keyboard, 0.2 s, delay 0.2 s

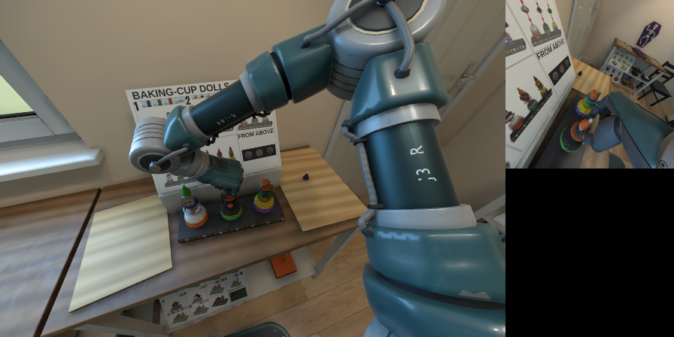R -67 350 305, -5 98 21, 98 1 22, 9, tips 16 29 124, 16 61 125, 6 45 65, -10 42 58, -22 41 52. Base. Head -14 43. Camera 1281, 0 68 73, 100 0 0

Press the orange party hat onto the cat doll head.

> f2 x9
